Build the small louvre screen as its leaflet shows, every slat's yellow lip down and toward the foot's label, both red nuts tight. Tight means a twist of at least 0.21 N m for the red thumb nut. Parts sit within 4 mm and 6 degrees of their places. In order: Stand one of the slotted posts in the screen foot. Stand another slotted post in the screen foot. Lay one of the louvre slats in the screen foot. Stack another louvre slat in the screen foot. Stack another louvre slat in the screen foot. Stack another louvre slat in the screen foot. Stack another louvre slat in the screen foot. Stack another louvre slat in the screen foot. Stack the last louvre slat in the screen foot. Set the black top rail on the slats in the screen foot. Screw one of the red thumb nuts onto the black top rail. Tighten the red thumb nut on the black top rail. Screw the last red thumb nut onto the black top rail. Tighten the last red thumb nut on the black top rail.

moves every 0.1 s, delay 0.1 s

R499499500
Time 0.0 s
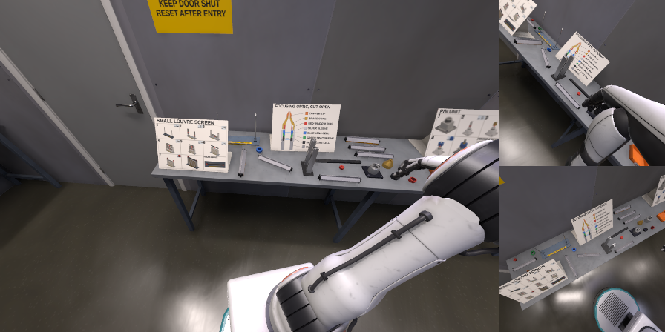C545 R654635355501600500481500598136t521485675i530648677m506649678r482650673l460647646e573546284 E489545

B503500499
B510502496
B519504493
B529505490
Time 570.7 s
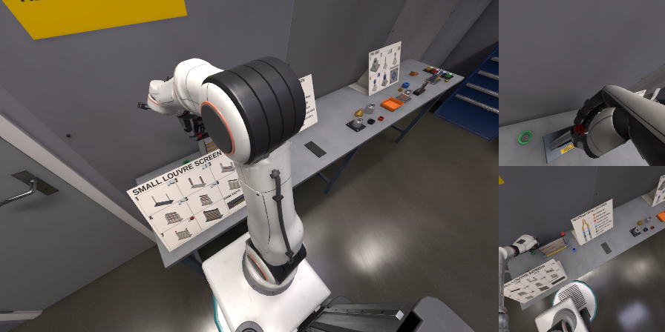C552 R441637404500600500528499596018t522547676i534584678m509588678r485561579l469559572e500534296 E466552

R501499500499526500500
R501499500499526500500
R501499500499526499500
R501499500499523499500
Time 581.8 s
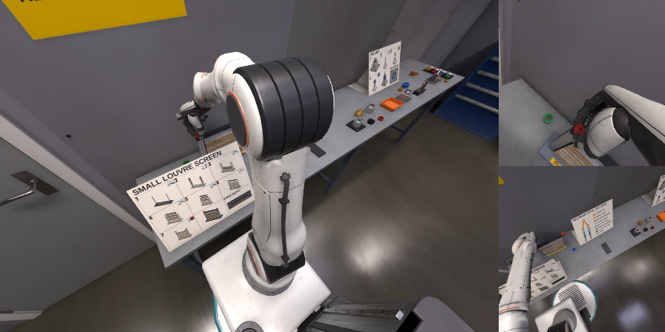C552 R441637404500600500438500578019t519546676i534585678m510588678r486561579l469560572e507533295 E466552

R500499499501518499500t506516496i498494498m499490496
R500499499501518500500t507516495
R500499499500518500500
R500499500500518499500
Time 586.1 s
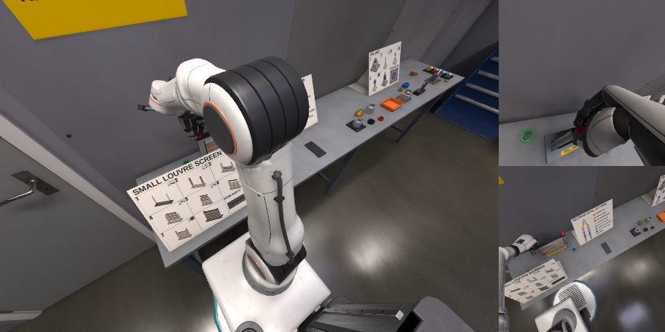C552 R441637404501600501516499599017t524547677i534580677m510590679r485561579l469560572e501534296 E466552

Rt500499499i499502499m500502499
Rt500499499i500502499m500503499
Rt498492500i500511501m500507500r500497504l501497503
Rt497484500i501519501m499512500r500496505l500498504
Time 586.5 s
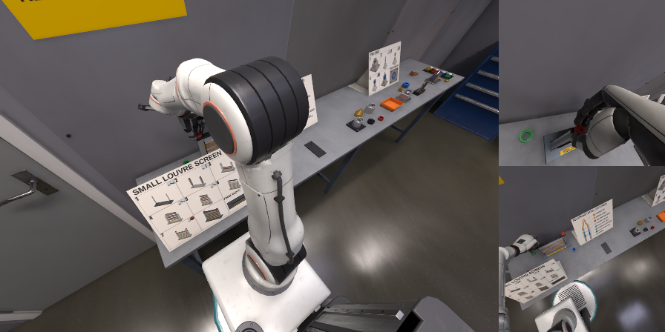C552 R441637404501600501517499599023t525545676i534584676m510593678r486561580l469559572e500534296 E466552

Rt497481500i500522501m499515500r500497509l501498508
Rt498483500i500518500m499516500r500499507l501500505
Rm500509500r500499505l501500503
Rm500503500r500500503l500500502
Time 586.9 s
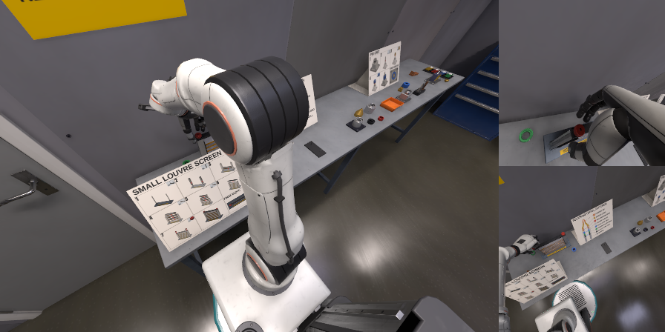C552 R441637404501600500517499599066t521523676i534610678m509612678r486557589l469557580e500534296 E466552

Rr500500503l500500502
Rr500500503l500500502
Rr500500502l501500502
hold
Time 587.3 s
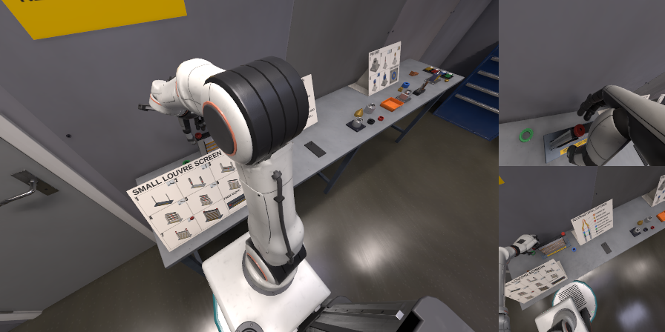C552 R441637404501600500517500599071t521520676i534612678m509612678r486557593l470557583e500534296 E466552

Rl501499501
Rl500499501
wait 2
R501498499
R501497499
R501495499
R501492500
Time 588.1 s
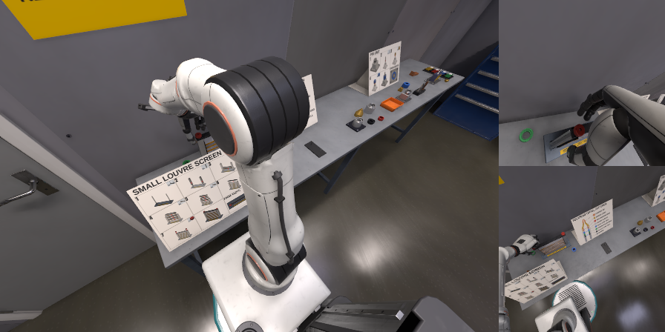C552 R441637404501600500517500599071t521520676i534612678m509612678r486557594l469556584e501534295 E466552

R501489500
R502486500
R503483500500499500500
R506481500500497500500
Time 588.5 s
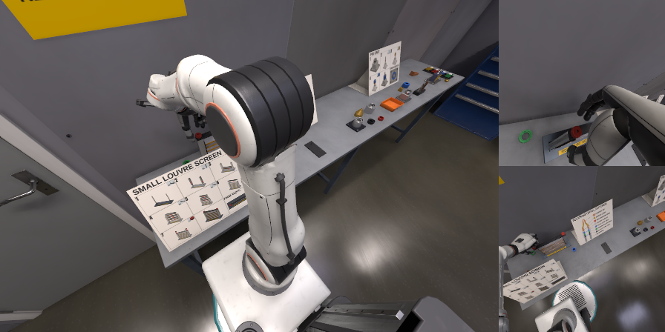C552 R441631404501600500517499599071t521520676i534612678m509612678r486557594l469556584e502534294 E466552

R510481501500495500500
R514480503500492500500
R519481504500490500500
R525485503500489500500
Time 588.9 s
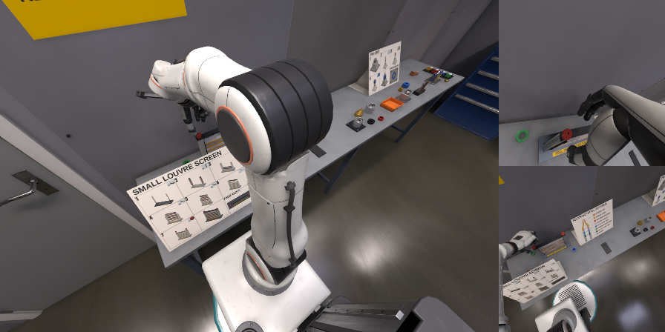C552 R446623405501600501507499600071t521520676i534612678m509612678r486557594l469556584e507532289 E466552

R532488503500488501500
R538491504500486501500
R540494506500485500500
R539497507500486500500
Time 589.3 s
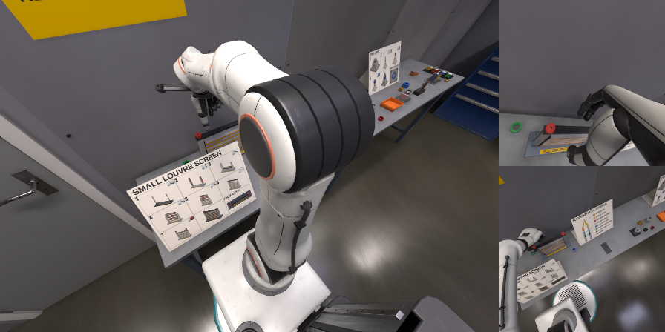C552 R460619407501600500486500599071t521520676i534612678m509612678r486557594l469556584e513532283 E466552

R538498507500486500500
R537497507500486500500
R538495506500486500500
R539495506500486500500
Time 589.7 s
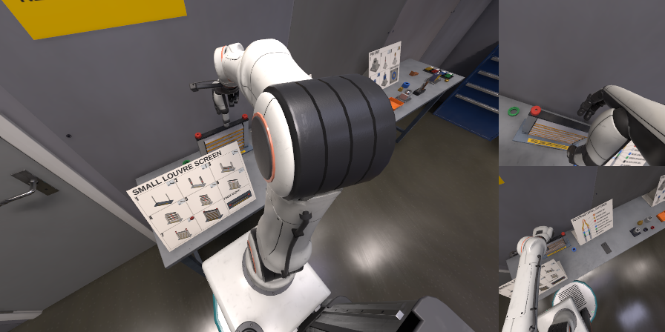C552 R476618411500600500465500594071t521520676i534612678m509612678r486557594l469556584e514531282 E466552

R540496506500486500500
R540497506500485499500
R538497506500485499500
R533497505500487500500
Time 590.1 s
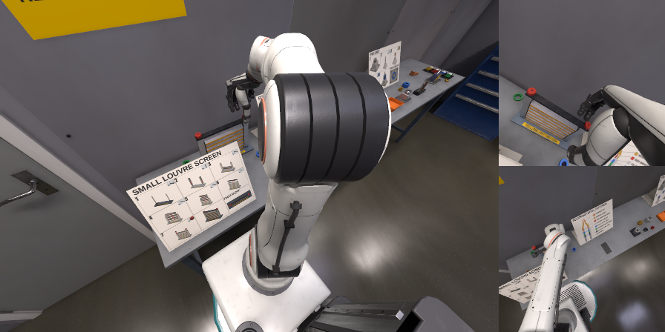C552 R491616413500600501447499585071t521520676i534612678m509612678r486557594l469556584e514532285 E466552

R528499504499490500500
R520500502499493499500
R512500501500496499500
R505499500
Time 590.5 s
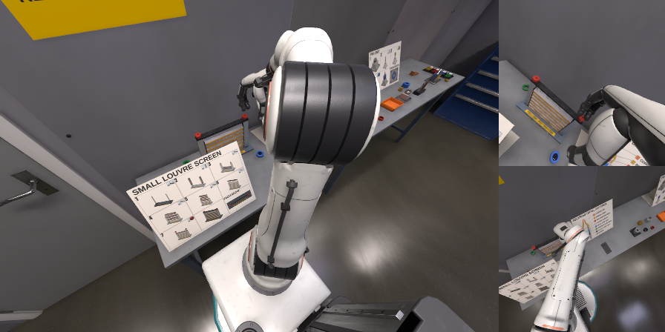C552 R504615415500600501433499575071t521520676i534612678m509612678r486557594l469556584e516533292 E466552

hold
hold
hold
hold
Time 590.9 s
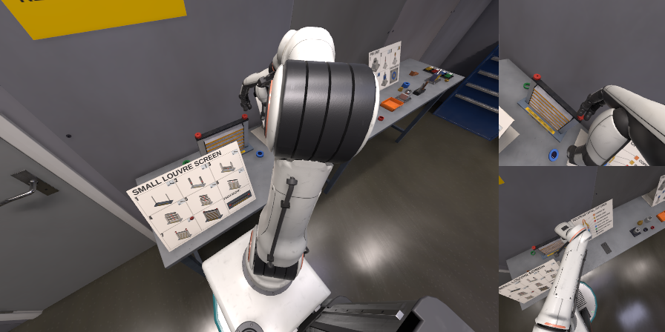C552 R504615415501600501433499574071t521520676i534612678m509612678r486557594l469556584e516533292 E466552

hold
R499500499
hold
hold
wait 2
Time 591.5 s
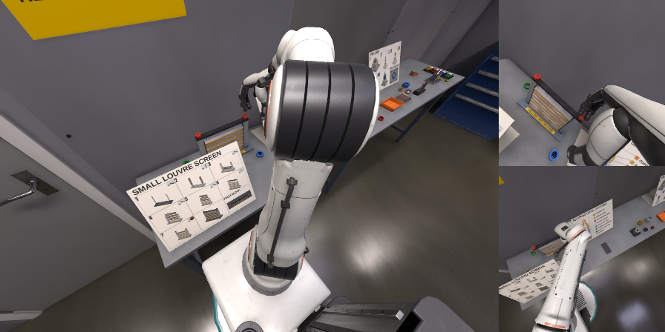C552 R504616415501600501433500574071t521520676i534612678m509612678r486557594l469556584e516533292 E466552

hold
hold
hold
hold
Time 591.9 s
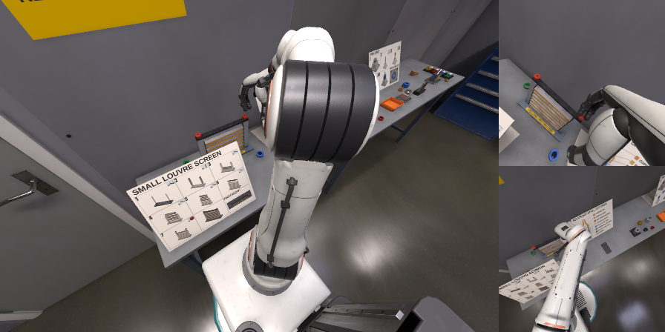C552 R504616415501600501433500574071t521520676i534612678m509612678r486557594l469556584e516533292 E466552

hold
hold
hold
hold
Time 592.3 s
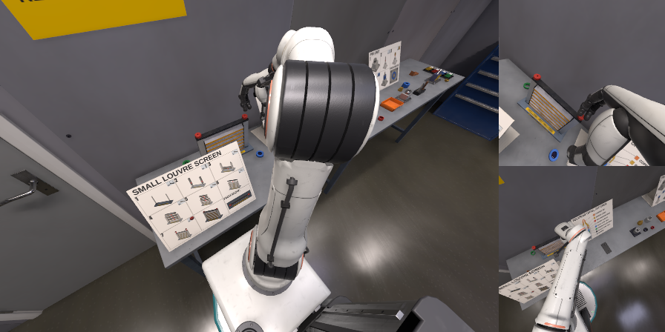C552 R504616415501600501433500574071t521520676i534612678m509612678r486557594l469556584e516533292 E466552

done
